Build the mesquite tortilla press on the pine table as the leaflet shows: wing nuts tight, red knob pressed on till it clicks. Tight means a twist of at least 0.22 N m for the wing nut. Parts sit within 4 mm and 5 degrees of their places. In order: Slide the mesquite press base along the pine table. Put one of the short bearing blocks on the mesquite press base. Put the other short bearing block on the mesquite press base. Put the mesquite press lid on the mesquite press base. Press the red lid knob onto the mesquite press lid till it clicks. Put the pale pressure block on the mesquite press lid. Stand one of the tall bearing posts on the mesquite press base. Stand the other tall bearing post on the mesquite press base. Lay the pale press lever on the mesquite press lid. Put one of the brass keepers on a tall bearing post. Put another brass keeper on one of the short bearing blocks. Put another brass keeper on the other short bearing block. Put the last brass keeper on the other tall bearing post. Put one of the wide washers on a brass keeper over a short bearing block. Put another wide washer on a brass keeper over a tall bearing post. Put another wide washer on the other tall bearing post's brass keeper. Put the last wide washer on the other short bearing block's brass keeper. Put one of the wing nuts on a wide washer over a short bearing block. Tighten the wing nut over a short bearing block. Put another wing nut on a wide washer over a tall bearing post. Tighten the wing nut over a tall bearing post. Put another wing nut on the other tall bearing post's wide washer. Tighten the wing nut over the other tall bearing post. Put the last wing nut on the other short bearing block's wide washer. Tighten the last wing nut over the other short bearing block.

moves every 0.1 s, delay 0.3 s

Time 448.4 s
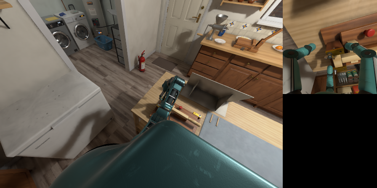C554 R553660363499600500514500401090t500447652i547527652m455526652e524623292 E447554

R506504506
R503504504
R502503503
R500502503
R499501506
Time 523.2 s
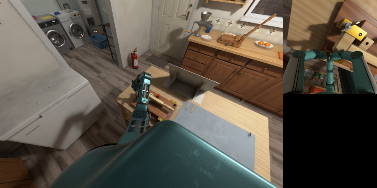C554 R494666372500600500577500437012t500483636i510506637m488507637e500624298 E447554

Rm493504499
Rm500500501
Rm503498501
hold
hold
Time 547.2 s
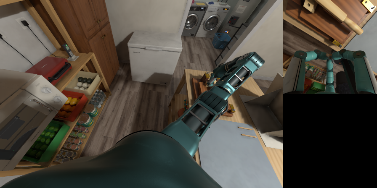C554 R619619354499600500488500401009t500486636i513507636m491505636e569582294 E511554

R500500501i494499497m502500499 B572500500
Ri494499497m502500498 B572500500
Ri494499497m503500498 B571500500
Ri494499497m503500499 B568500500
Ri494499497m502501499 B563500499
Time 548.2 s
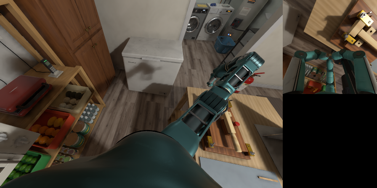C554 R619619354499600500488500401009t500486636i513507636m491505636e569582293 E511554

Ri494499497m502500499 B513500500
Ri494499497m502500499 B504500496
Ri494499497m503500499 B500500486
Ri494499497m503500499 B499500471
R501500499i494499497m503500499 B500500456
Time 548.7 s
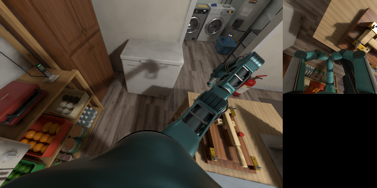C554 R619620354499600500488499401009t500486636i513507636m491505636e569582296 E511554

R502501500i494499497m503500498 B500500444
R502501499i494499497m503501498 B500500434
Ri494499497m503501498 B500500427
R501499498i494499497m502501499 B500500423
Rt500503498i494499497m502501499 B500500423
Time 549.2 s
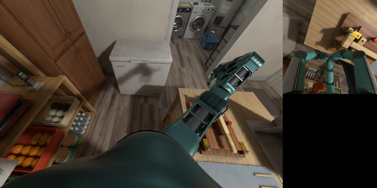C554 R619619354500600500488500401009t500486636i513507636m491505636e567582298 E511554

Ri494499497m502501499 B500500427
Ri494499497m503500499 B500500434
Ri494499497m503500499 B500500444
R498500501i494499497m503500499 B500500456
Ri495499497m502501499 B500500470
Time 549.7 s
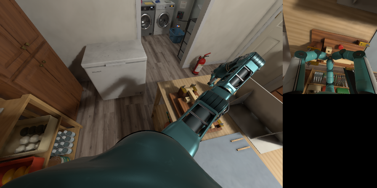C554 R620619354499600500488500401009t500487636i513507636m491505636e568581298 E511554

Ri495499497m502501499 B500500486
R498499502i494499497m502501499
Ri494499497m503500499
Ri494499497m503500499
Ri494499497m503500499
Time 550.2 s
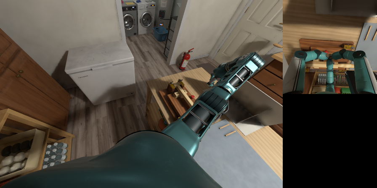C554 R620619354499600500488500401009t500487636i513507636m491505636e569582296 E511554

Ri495499497m503501499
Ri495499497m502501499
Ri494499497m503501499
Ri494499497m503501499
Ri494499497m503500499
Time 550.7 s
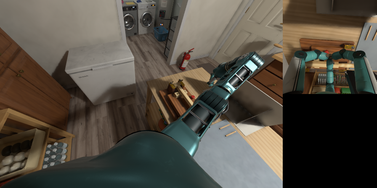C554 R619619354499600500488500401009t500487636i513507636m491505636e569582297 E511554

Ri495499497m503501499
Ri495499497m503501499 E495500
Ri495499497m503501498 E476499
Ri494499497m503501498 E445496
Ri494499497m503501499 E410493
Ri494499497m502501499 E380491
Ri494499497m502501499 E363490
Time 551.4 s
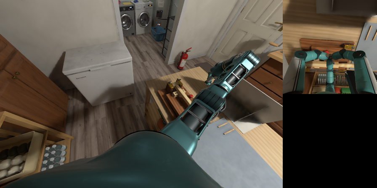C554 R614619359499600500492500400009t500487636i513507636m491505636e566582299 E508554

Ri494499497m503501499 E360490
Ri494499497m503500499 E372491
Ri494499497m503500499 E397493
Ri494499497m503501499 E433496
Ri495499497m502501499
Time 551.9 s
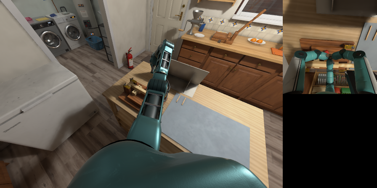C551 R516620399500600500553500415009t500487636i513507636m491505636e513583323 E472551

Ri495499497m502501499
Ri494499497m503501499
Ri494499497m503500499
Ri494499497m503500499
Ri495499497m503501499
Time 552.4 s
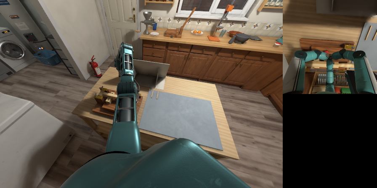C550 R466621396500600499575500434009t500487636i513507636m491505636e486583322 E455550

R501500499i495499497m503501499
R510501495500496500500i494499497m503501499
R522502489500491500500i494499497m503501499
R536506482500485500500i494499497m503501499
R544512476500482500500i495499497m503501499
R547520473500481500500i495499497m503501499
R544527473500481500500i494499497m503501499
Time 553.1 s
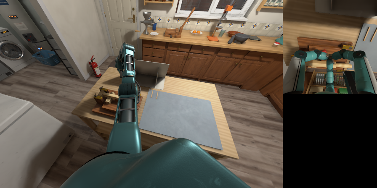C550 R470621394500600500579500439009t500487636i513507636m491505636e488586321 E455550

R536536476499484500500i494499497m503501499
R529543480499487500500i494499497m503501499
R519545486499491500500i495499497m503501499
R510541493i495499497m503501499
R504526497i494499497m503501499
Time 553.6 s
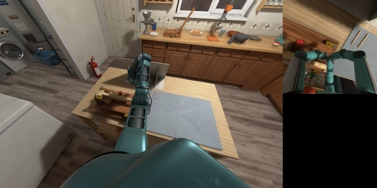C550 R491632381500600501594500467009t500487636i513507636m491505636e502602315 E455550

R501511499i494499497m503501499
R500501500i494499497m503501499
R500499500500499500500i495499497m503501499
R500499500i495499497m503501498
Ri494499497m503501499
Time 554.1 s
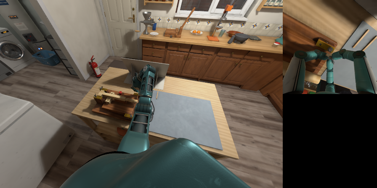C550 R497649377500600500597500474009t500487636i513507636m491505636e505610310 E455550

Ri494499497m503501499
R500504500i494499497m502501499
R500510501i494499497m503501499
R501512501i494499497m503501499
R500509501i494499497m503501499
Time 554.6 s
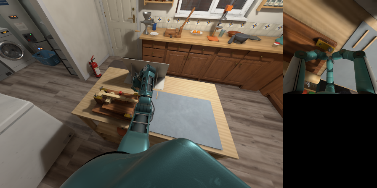C550 R497649377500600500597500475009t500487636i513507636m491505636e505610310 E455550

R500507500500501499500i494499497m503501499
R500506500i494499497m503501499
R500504500500500500500i494499497m503501499
R500502500i494499497m503501499
Ri495499497m503501499
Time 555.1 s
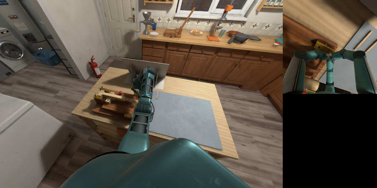C550 R497653378500600500597500475009t500487636i513507636m491505636e504611310 E455550

Ri495499497m503501499
Ri494499497m503501499
R500502500i494499497m503501499
R500504500i495499497m503501499
R500506500i495499497m503501499
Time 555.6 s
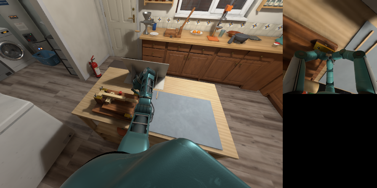C550 R497654378500600500597500475009t500487636i513507636m491505636e505611310 E455550

R500505500500501500500i495499497m503501499
R500504500500509500500i495499497m503501498
R500502501500519500500i495499497m503501498
R499501501500526500500i495499497m503500498
R499500501500527500500i495499497m503500498
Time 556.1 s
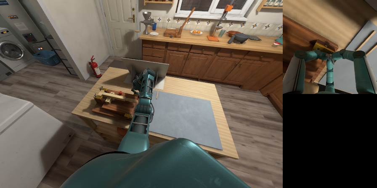C550 R497656378500600500597500474009t500487636i513507636m491505636e504612309 E455550

R499500501500528500500i495499497m503500498
R500501501500528500500i494499497m503500498
R500501501500527500500i495499498m503500499
R499500501500526500500i495499498m503500499
R500500501500519500500i495499498m503500499
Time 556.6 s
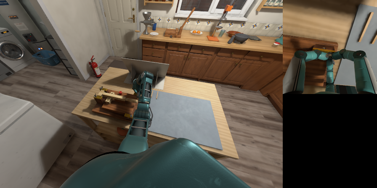C550 R497657378500600500578500437009t500487636i513508636m491505635e502618304 E455550

Rt500502499i495499498m502501499
Ri495499498m503501499
Rt500502498i494499497m503500498
R500501500i495499497m503500498
Rt500501499i498500499m501500499
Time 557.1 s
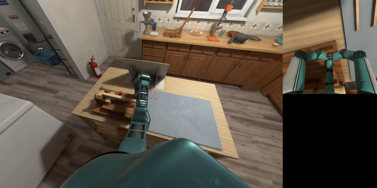C550 R497656378500600500550500414009t500487636i513508636m491505636e500622301 E455550

Rt500500501i501500500m499500500
Rt500499500i501501500m499501500
Rt500498500i502501500m498501500
Rt500497500i502501500m497501500
Rt500495500i504502500m495503500
Rt500488502i508505501m489506501
Rt500481502i512507501m485508501
Rt500484505i515509509m483510507
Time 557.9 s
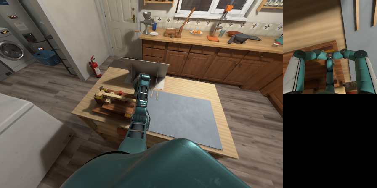C550 R497657378500600500551500414014t500484636i515509636m489506635e500622301 E455550

Rt500486511i516509515m483510513
Rt500485514i515509513m488507513
Rt500485510i514508507m485509510
Ri508505502m479512509
Rt500495501m475514508
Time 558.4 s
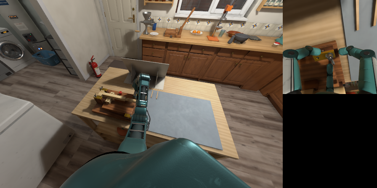C550 R497656378500600500551500414056t500463642i533519645m471517642e500622301 E455550

Rm473516506
Rm473516504
Rm473516502
Rm474515501
Rm476514500
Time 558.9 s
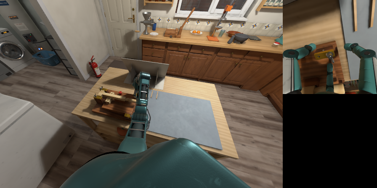C550 R497654379499600500550501414081t500448653i545526652m464521651e500621303 E455550

R498512496m479512499
R498509496
R498504497m488507498
R499497500m495503499
R501490504m503498500
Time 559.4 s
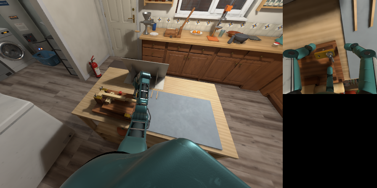C550 R497654379498600499550500414094t500448653i546526652m447530654e500620304 E455550

R503487509m513493501
R504489512m516491500
R504492515m513493500
R504496516m507496500
R504500516
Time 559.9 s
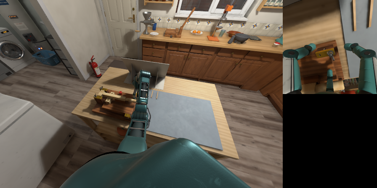C550 R497651380500600499551500414099t500448653i546526652m441534653e500619304 E455550

R504502515
R504503513
R503505510
R502504506
R501503503
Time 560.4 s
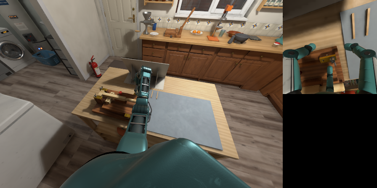C550 R499650388500600499551500414089t500448653i546526652m454527653e501611310 E455550

R500501504
R500500507
R502499509
R505500508
R507500506
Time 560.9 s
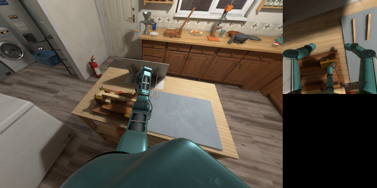C550 R500651391500600499551500414089t500448653i546526652m454527653e502608312 E455550

R508500503
R510500500m503499500
R510501497
R510501494m504498499
R510500492m504498499
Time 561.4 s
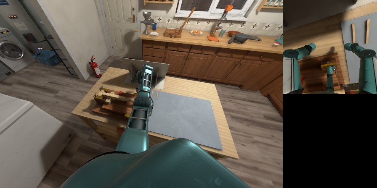C550 R502651394500600499550500414091t500448653i546526652m452528653e504602315 E455550

R509500490m504498500
R507501488
R504502487
R501502487m498501500
R497502488m496503500
